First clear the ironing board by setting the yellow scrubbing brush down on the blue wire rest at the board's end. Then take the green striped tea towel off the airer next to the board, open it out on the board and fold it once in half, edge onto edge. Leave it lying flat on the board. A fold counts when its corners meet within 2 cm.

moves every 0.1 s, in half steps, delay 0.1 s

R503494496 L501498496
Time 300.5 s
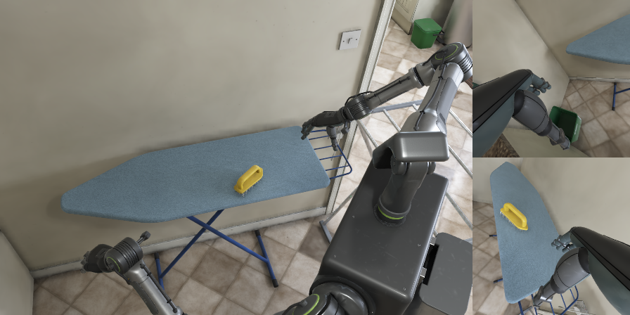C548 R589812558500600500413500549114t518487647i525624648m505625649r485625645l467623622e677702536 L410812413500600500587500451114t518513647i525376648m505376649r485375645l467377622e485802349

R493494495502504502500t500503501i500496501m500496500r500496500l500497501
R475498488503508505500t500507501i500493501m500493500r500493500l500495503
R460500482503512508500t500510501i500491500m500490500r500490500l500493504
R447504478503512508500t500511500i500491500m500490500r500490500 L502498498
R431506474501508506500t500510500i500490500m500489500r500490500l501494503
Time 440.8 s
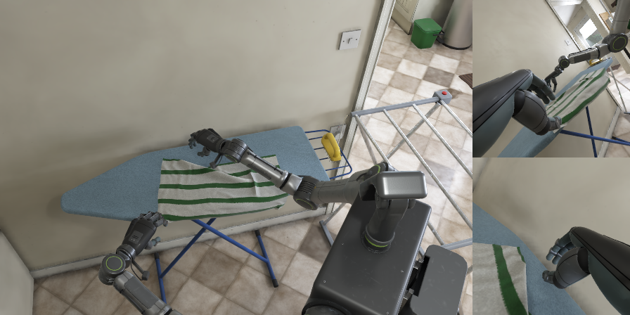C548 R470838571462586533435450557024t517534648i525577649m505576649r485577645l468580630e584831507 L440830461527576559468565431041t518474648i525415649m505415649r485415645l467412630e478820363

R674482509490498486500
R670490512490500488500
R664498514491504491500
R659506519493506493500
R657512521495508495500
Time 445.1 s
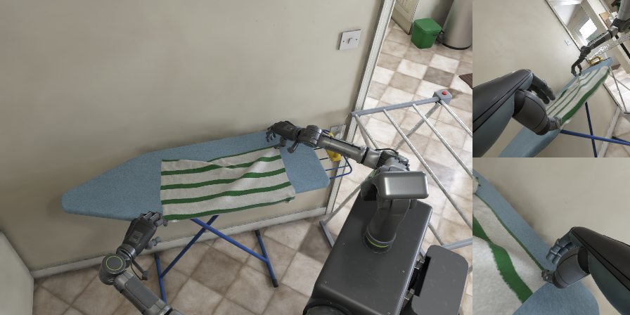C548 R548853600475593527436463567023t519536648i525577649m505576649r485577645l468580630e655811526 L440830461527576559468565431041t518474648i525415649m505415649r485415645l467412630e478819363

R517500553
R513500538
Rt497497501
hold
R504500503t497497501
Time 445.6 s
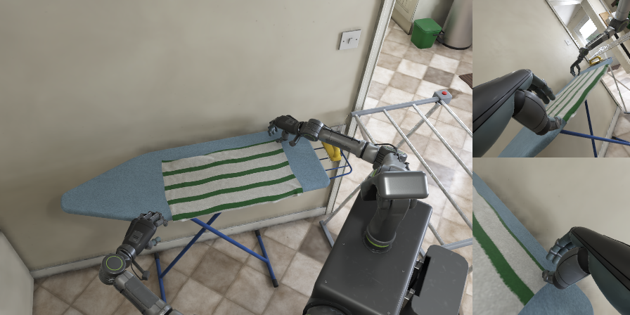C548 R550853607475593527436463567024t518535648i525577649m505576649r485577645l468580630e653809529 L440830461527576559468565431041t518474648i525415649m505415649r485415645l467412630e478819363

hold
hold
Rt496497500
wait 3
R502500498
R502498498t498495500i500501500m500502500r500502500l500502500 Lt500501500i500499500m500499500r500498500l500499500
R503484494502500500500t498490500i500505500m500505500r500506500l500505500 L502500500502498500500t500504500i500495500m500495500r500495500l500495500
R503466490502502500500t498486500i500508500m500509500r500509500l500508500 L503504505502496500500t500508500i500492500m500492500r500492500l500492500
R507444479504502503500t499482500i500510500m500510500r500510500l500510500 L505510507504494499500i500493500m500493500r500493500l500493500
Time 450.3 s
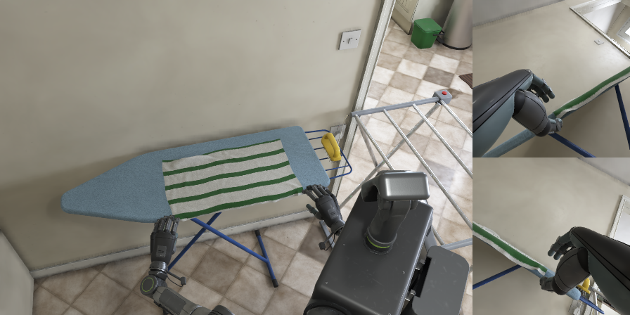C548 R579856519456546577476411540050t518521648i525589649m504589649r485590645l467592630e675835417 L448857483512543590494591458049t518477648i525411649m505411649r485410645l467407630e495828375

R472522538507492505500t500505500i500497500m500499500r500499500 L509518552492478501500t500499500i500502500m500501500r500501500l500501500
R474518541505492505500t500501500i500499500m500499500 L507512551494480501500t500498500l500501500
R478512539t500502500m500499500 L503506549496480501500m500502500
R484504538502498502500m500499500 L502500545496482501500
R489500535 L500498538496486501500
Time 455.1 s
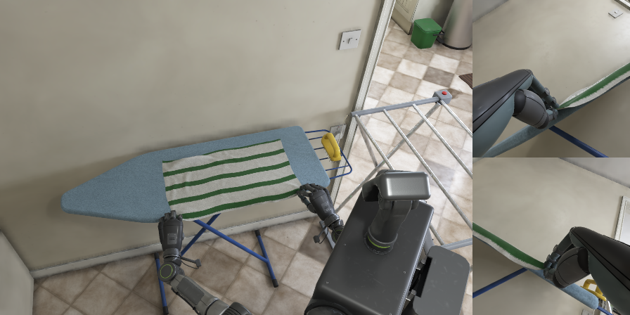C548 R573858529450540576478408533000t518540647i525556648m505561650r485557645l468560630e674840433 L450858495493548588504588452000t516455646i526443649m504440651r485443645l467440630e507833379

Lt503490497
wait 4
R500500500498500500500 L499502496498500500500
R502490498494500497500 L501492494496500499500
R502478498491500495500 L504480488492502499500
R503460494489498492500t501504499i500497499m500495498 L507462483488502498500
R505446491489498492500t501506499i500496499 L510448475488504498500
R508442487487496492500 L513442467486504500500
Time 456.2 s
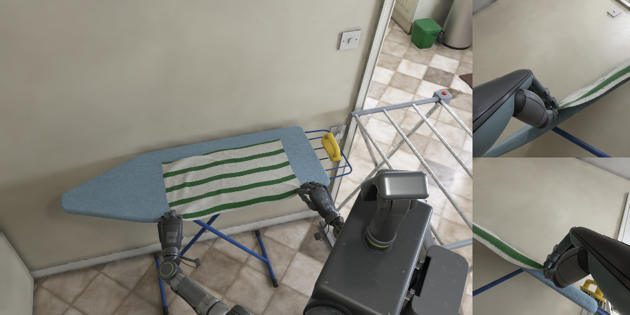C548 R573855529451545574475411538000t518541647i525556648m505556648r485556644l468560630e676839433 L450855493494552585504585448000t516455646i526443649m504442650r485443645l467440630e509835378

R508446485487494492500t501507498i499495498m500499500 L516444460486506500500
R509452481487492492500t501509498i499494498m500498500 L519452452484506500500
R511456479487492492500t501510497m500498499 L522456445484508498500
R511458479487494492500t501511497i499494498m500498499 L523460441484506498500
R513460480489494492500t501512497i499492497 L523462441484506498500
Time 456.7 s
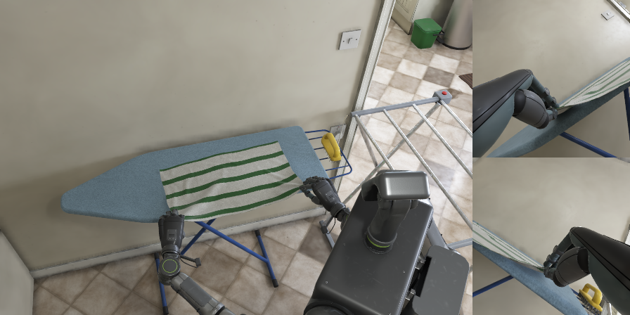C548 R575846526451555567468416545000t518543647i525556648m505555648r485556644l468560630e683834435 L454845485498561579502579439000t516455646i526443649m504442650r485443645l467440630e514839373

R511466481489494492500t502512496m500498499 L520468448486504498500
R509472483491494493500 L516472458490504499500
R506482489 L512482473494502499500
R503490492 L506490485
L503496492
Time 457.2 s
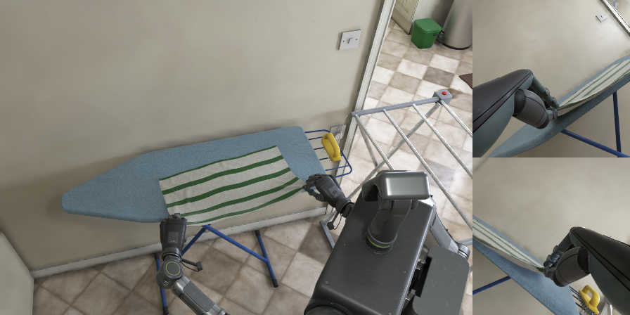C548 R577840523451562562462421549000t518543647i525556648m505555648r485556644l468560630e689830438 L457840476500567574501574433000t516455646i526443649m504442650r485443645l467440630e516842368

hold
hold
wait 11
R496488512496492499500 L497488508498500500500
R492478525490482497500 L493480519498498500500
R485464546489482492500 L487466534496496499500
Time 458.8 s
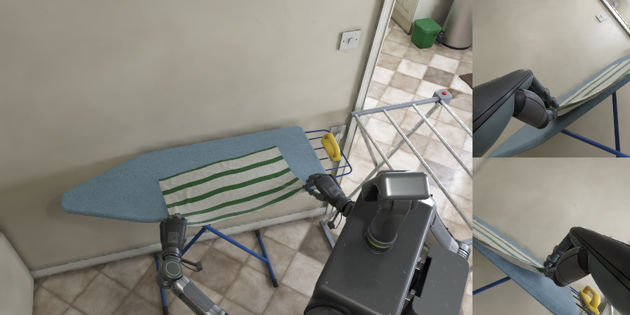C548 R576839523450562560461422549000t518543647i525556648m505554648r485556644l468560630e690829439 L457840476501567574501574433000t516455646i526443649m504442650r485443645l467440630e516842368

R479454564487490490500 L481456550494494499500
R471446577490500488500 L475450563494492501500
R463446586490504486500 L469448572494490501500
R460450593490504484500 L466454580494488501500
R459456601490504484500 L465458588494488501500
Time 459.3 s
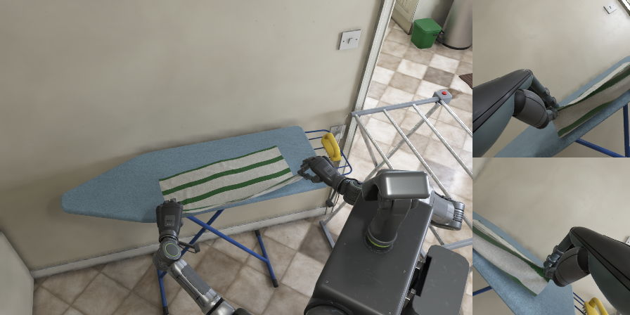C548 R571831537452571552454429553000t518543647i525556648m505554648r485556644l468560630e695819476 L452832488497570571504571430000t516455646i526443649m504442650r485443645l467440630e511837376

R461466605490504486500 L466468594496488501500
R461476605490504488500 L464480594496488501500
R463492600491502491500 L464494592496488501500
R464508596493500493500 L467510590498488502500
R466524592 L467524588497490504500
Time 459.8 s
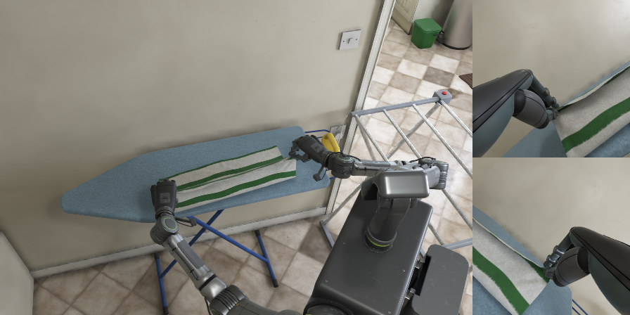C548 R562828560459579546448438559000t518543647i525556648m505554648r485556644l468560630e685803512 L444828509492573568510568428000t516455646i526443649m504442650r485443645l467440630e502822392

R467534590497498495500 L469532586497490504500
R470538581 L470534579496490501500
R474534569498498498500 L474530567496490501500
R483526548 L481524546496490501500
R490512527500498500500 L491512523
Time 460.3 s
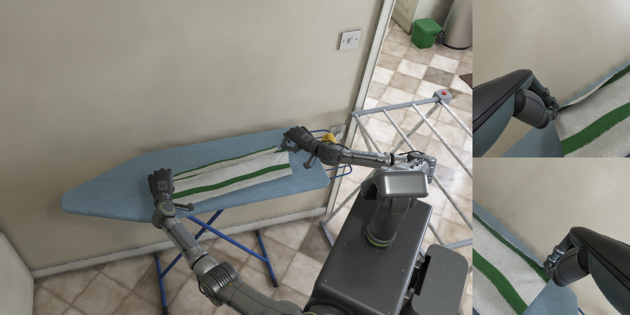C548 R556834575461581544446441560000t518543647i525556648m505554648r485556644l468560630e678805517 L438834524488574566513567427000t516455646i526443649m504442650r485443645l467440630e496810401

hold
R500498500
hold
hold
hold
hold
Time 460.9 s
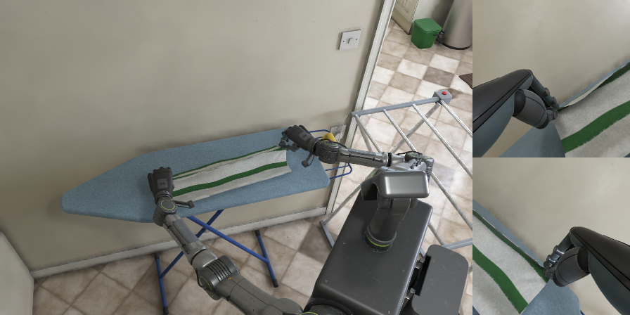C548 R556836578460581544446441560000t518543647i525556648m505554648r485556644l468560630e676806518 L437835526486575565515566426000t516455646i526443649m504442650r485443645l467440630e495805404

hold
L505494495
hold
hold
L503496494
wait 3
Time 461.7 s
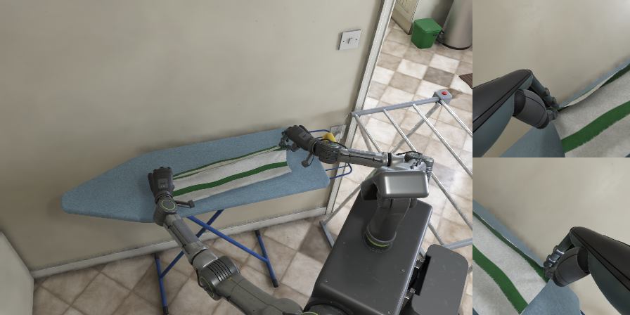C548 R556836578460581544446441560000t518543647i525556648m505554648r485556644l468560630e676806518 L437835526486575565515566426000t516455646i526443649m504442650r485443645l467440630e495806404

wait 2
Re497502506 Le497500504
Re499502510 Le497508504
Re500502516 Le497516504
R501494496e501502520 L503494496e497524504
R501494496e503500525 Le497528504
Re502500527 Le497534504
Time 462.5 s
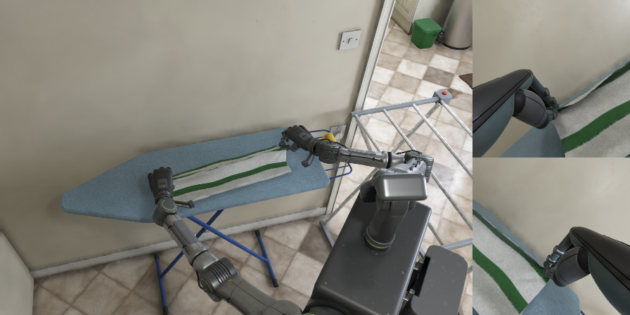C548 R556836578460581543446441560000t518543647i525556648m505554648r485556644l468560630e676806519 L437835526486575565515566426000t516455646i526443649m504442650r485443645l467440630e496809404

Re502498531 Le497538504
Re501496533 Le495540503
Re501492535 Le495542505
Re501490535 Le493542505
Re501486535 Le493542507
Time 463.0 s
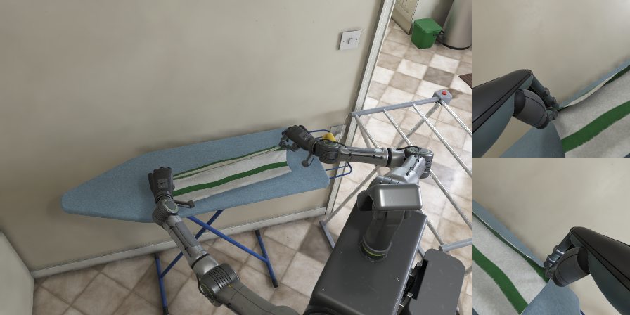C548 R556836578460581543446441560000t518543647i525556648m505554648r485556644l468560630e677805525 L437835526486575565515566426000t516455646i526443649m504442650r485443645l467440630e496818404

Re499484534 Le491540507
Re499480532 Le491540507
Re497476532 Le491538507
Re496472530 Le489538508
Re494468529 Le489536508
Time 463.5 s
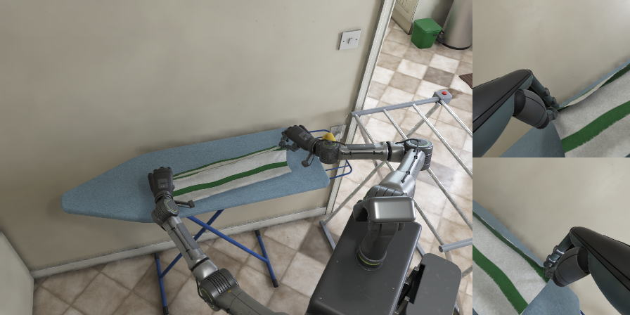C548 R556836578460581544446441560000t518543647i525556648m505554648r485556644l468560630e678800532 L437835526486575565515566426000t516455646i526443649m504442650r485443645l467440630e495827404

Re492464527 Le489536508
Re490458525 Le489534508
Re489458521 Le489530508
Re488460516 Le489524506
R502498498e488466510 L501498496e491518507
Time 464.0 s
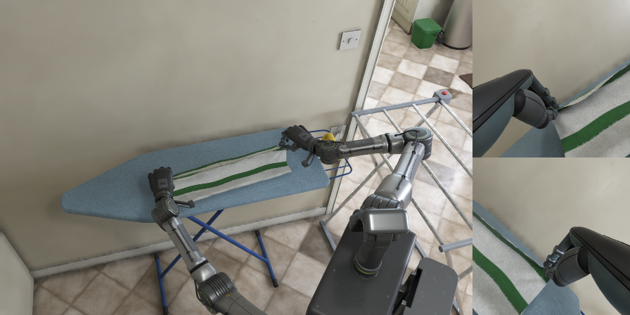C548 R556836578460581544446441560000t518543647i525556648m505554648r485556644l468560630e677791537 L437835526486575565515566426000t516455646i526443649m504442650r485443645l467440630e493835405

Re491472509 Le493514505
Re491480505
R503498496
hold
hold
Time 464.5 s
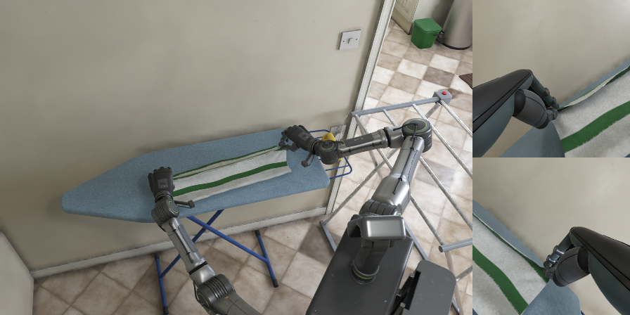C548 R555836578460581544446441560000t518543647i525556648m505554648r485556644l468560630e675784539 L437835526486575565515566426000t516455646i526443649m504442650r485443645l467440630e492839406

hold
hold
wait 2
R499506508 L497508506
R495516518500498500500 L492520515
R493530531 L488534529502498500500
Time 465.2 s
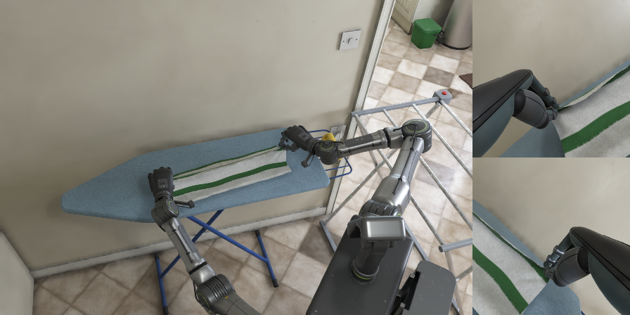C548 R555837578460581544446441560000t518543647i525556648m505554648r485556644l468560630e675785539 L437836526486575565515566427000t516455646i526443649m504442650r485443645l467440630e492839406

R490540539500496500500 L485544536
R488546541500496498500 L484550538502496498500
R487546536498496498500 L485550534
R490546529 L488550525500494500500
R491542523498496500500t501512496 L491546519
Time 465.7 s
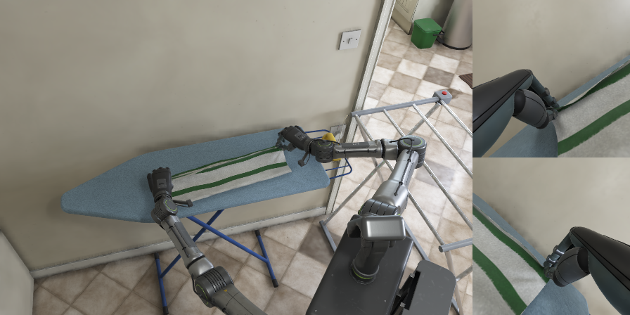C548 R552846587460582542443442559000t518543647i525556648m505554648r485556644l468560630e674808537 L433846535486575565517567427000t516455646i526443649m504442650r485443645l467440630e490831410

R496536516 L494538511
R499528510 L497528506500496500500
L500516500
R500506498
hold
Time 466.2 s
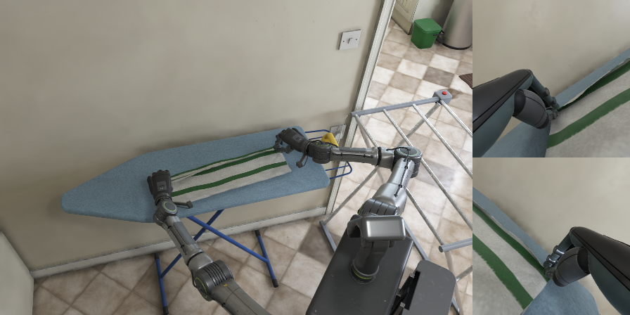C548 R551852589460582541442443558000t518543647i525556648m505554648r485556644l468560630e673816535 L432852537484575565518567428000t516455646i526443649m504442650r485443645l467440630e490827412

hold
hold
R502498498
hold
R504498499 L505496493
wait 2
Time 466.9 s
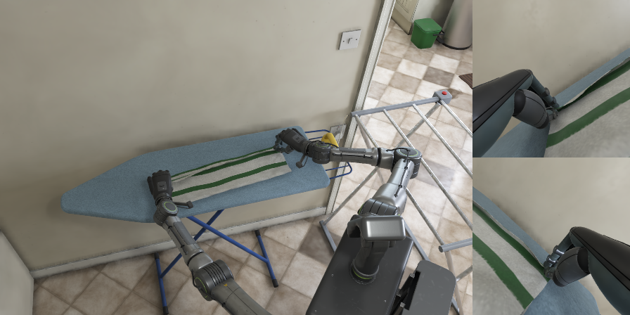C548 R551852589460582541443443558000t518543647i525556648m505554648r485556644l468560630e673817535 L432852537484575565518567428000t516455646i526443649m504442650r485443645l467440630e490827413

hold
hold
R500496502
R499496506
R496496512
R496498514
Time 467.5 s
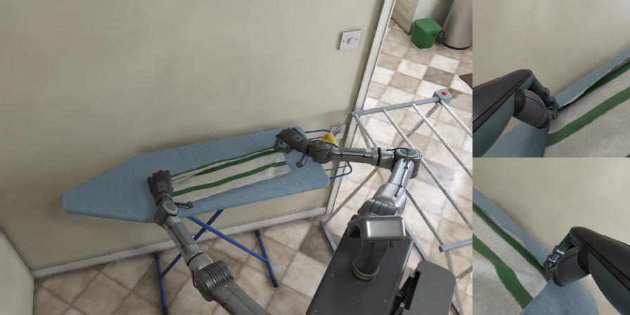C548 R551852590460582541442443558000t518543647i525556648m505554648r485556644l468560630e673817535 L432852537484575565518567428000t516455646i526443649m504442650r485443645l467440630e490827412

R494498513
R494498511
hold
hold
hold
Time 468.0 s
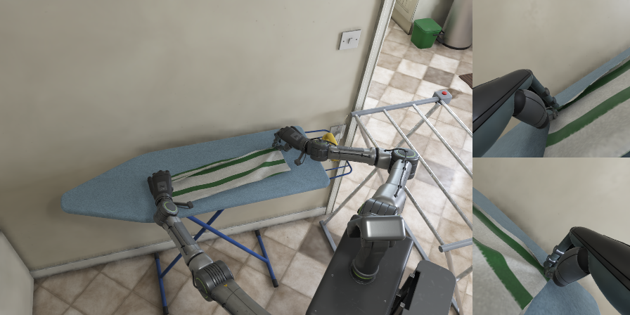C548 R550853593460582541442443558000t518543647i525556648m505554648r485556644l468560630e671819536 L432853537484575565518567428000t516455646i526443649m504442650r485443645l467440630e490827412

R502496498
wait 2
Rt501510497i499494498m500500499r500501500l499502500 Lt503491497i498506497m501504497r500498500l500499500
Rt501503499i500504501m500509501r500509501l499506500 Lt502498499i499494501m500495498r500492500l499492500
Rt500496501i500515501m500514501r500513500l499515501 Lt502506501i500486501m500485501r499481502l499482501
Rt500493501m500518501r500517500l500517500 Lt502510502i500485501m500489500r500488500l500486500
Rt500492502i500517500l501511500 Lt501510502i500485501m500488500r500492499l501493499
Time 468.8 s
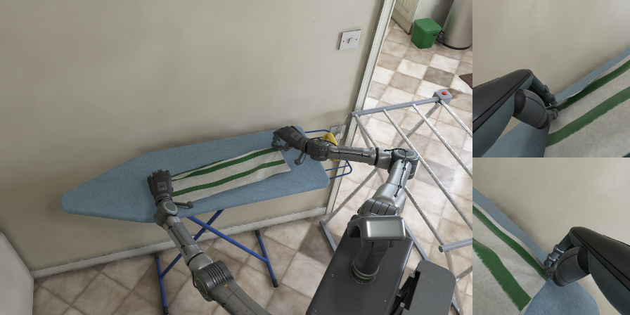C548 R550852593460582541443443558005t518542647i525563650m505565649r485566644l466570631e671819536 L432853537484575565518567428006t518457646i525434649m504432650r485429646l466428631e490828412

Rt500495501i500509500m500508501r500507500l501505499 Lt500505501i500493500r500496498l501496499
Rt500498500m500503500 Lm500496500
Rm500501500 Li500501499r500498500
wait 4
Rt500498500
Lt500501501
R501496496
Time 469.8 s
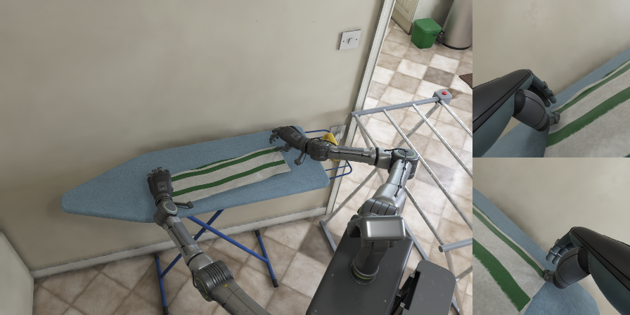C548 R550852593460582541442443558022t518535648i525575649m505576649r485576644l468578630e671819536 L432852537484575565518567428021t518464648i525425649m505424649r485424645l467421630e490827412

Rt500499501
Rt500499501 Lt500502500
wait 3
R500488500t500497500i500501500m500501500r500502500l500502500 L502486498t500504500i500498500m500498500r500498500l500498500
R500478502t500493500i500505500m500505500r500505500l500505500 L502476500500498500500t500508500i500495500m500495500r500495500l500495500
R501462506502502500500t501489500i500508500m500508500r500508500l500508500 L499460504t500512500i500491500m500492500r500492500l500492500
R503450507t500490500i500510500m500510500r500510500l500510500 L497448504t500510500i500490500m500490500r500490500l500490500
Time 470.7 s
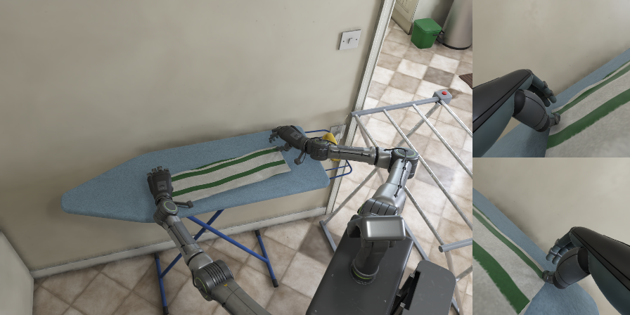C548 R550851593460582541442443558030t518531648i525579649m505579649r485580644l468582630e671816537 L432851537484575564519566428031t518469648i525421649m505421649r485420645l467418630e490826413

R507436505502502502500t500492500i500509500m500509500r500509500l500509500 L494432499t500507500i500491500m500491500r500491500l500491500
R514426502502504502500t500496500i500506500m500506500 L491420491
R523420495506506503500 L486410474498502500500
R532420486508508503500 L482404459496504499500
R538426477512512504500 L478404444494504499500
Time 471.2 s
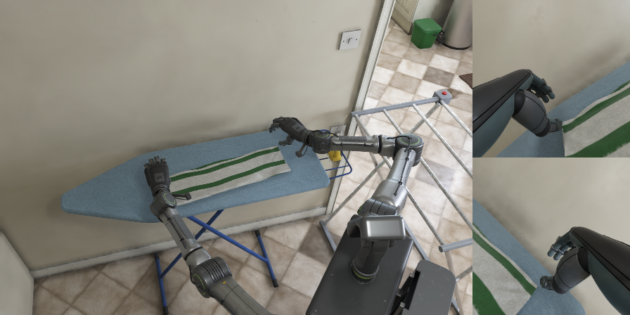C548 R551840595460581543444441559050t518522648i525589649m504589649r485590644l468592630e672801540 L431839538484575564519566427050t518478648i525411649m505411649r485410645l467408630e488823413

R539434471514516504500 L479408436492504499500
R537442471516518504500e476366499 L479418436492502497500
R532450472517518507500e476406499 L482428443494502497500
R525464479515516506500e486448498 L486448458
R518476486e494484499 L494468475
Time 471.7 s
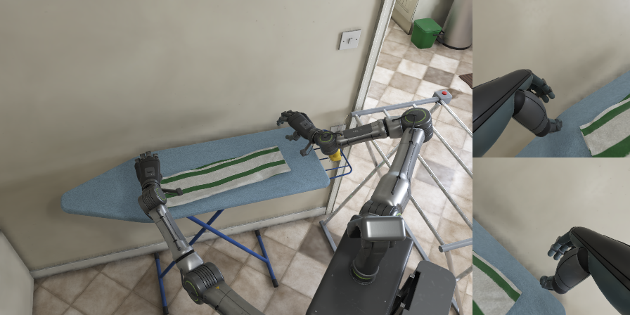C548 R558827591462575554452434558050t518522648i525589649m505589649r485590644l468592630e671770540 L426822526486578561518563424050t518478648i525411649m505410649r485410645l467408630e482823408

L499486490498500500500
hold
hold
R505496497
hold
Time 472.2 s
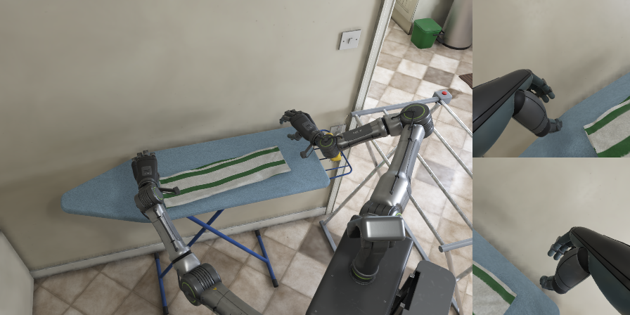C548 R560825590463572559456431558050t518522648i525589649m505589649r485590644l468592630e669767540 L425818524486579560518562423050t518478648i525411649m505410649r485410645l467408630e480823407

hold
hold
hold
R505494497
R507494497 L501498496
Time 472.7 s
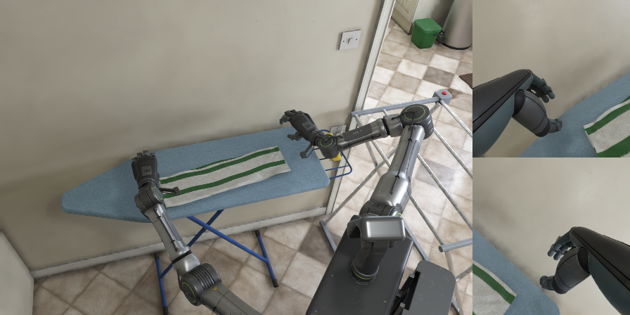C548 R560825590463572559456431558050t518522648i525589649m505589649r485590644l468592630e670768540 L425818524486579560518562423050t518478648i525411649m505410649r485410645l467408630e480823407

L498498498
hold
hold
hold
hold
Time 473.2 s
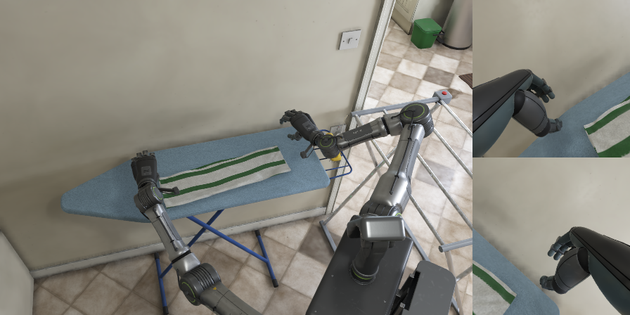C548 R560825590463572559456431558050t518522648i525589649m505589649r485590644l468592630e669766540 L425819524486579560518561423050t518478648i525411649m505410649r485410645l467408630e480822407

hold
R505494497
hold
hold
hold
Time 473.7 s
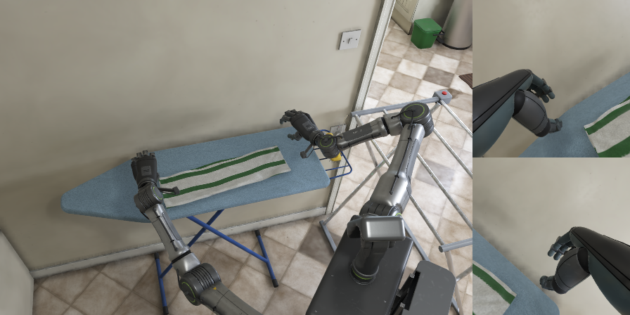C548 R560825590463572559456431558050t518522648i525589649m505589649r485590644l468592630e669766540 L425819524486579560518562423050t518478648i525411649m505410649r485410645l467408630e480822407

done
